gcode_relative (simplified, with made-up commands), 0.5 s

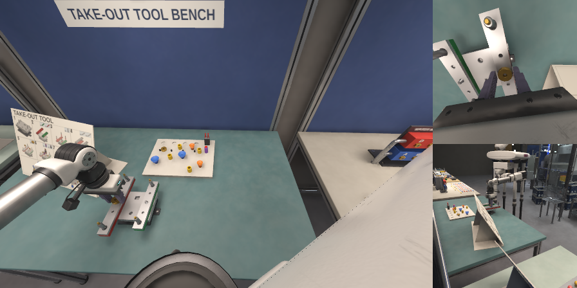R 649 133 95, 0 0 -100, 52 85 0, 36. Base. Camera 241 -40 628, 62 -35 -70, -49 -87 0

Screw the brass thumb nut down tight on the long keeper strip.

G91 G1 X0.0 Y0.0 Z0.0 A0.0 B0.1 C57.1 S35.7
